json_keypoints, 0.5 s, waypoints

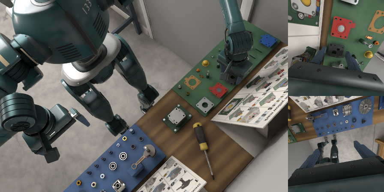R 348 -229 298, 0 0 -100, 0 -100 0, 110. L 479 328 39, 0 0 -100, -100 0 0, 62. Base. Camera 692 -94 888, -42 14 -89, 66 72 -20
{"right": {"points": [347.8, -229.6, 417.9, 347.9, -164.4, 297.9, 347.7, -294.4, 297.8]}, "left": {"points": [478.6, 327.8, 158.7, 437.7, 328.1, 38.7, 519.5, 328.5, 38.8]}, "base": [0.0, 0.0, 0.000]}

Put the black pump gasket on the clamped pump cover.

{"right": {"points": [347.8, -229.5, 417.9, 347.9, -164.4, 297.9, 347.8, -294.4, 297.8]}, "left": {"points": [479.4, 329.3, 148.5, 438.5, 329.4, 28.5, 520.2, 329.7, 28.5]}, "base": [-0.1, 0.1, 0.000]}
